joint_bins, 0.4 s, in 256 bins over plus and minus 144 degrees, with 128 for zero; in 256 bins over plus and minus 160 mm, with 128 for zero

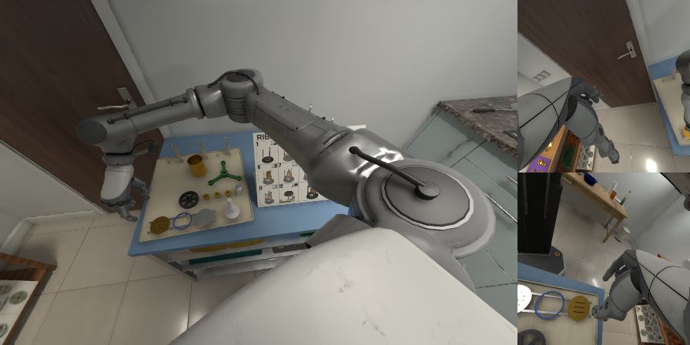R joints 85 24 -77 86 122 -68 -67, 539 110 161, -1 -1 -100, -73 68 0, 36, tips 13 15 134, 16 87 135, 7 47 80, -11 44 71. L joints 62 69 -19 125 75 -106 57, 583 316 464, 0 0 -100, -100 0 0, 104, tips 9 10 133, 25 -112 135, 7 -113 135, -11 -113 131. Torso joints 750. Base. Head -35 50. Camera 119 -41 643, 52 -37 -77, -57 -82 0

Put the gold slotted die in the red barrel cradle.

123 124 125 123 124 131 124 90 128 128 128 128 128 128 128 128 128 128 128 128 128 128 128 128 128 128 128 255 128 128 128 128 128 128 128 128 128 128 128 128 127 128 128 128 128 128
